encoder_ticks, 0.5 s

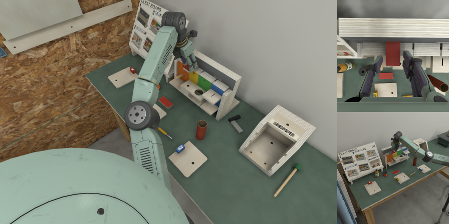R joints -66 107 69 43 84 96 21, 776 437 235, 37 -2 -93, -6 -100 0, 52. Torso joints 607. Base. Camera 218 -24 784, 41 46 -79, 72 -70 -3
1297,3268,2836,2539,3006,3145,2290,52,607,0,0,2048

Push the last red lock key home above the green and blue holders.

1239,3319,2815,2587,2986,3187,2179,72,607,0,0,2048
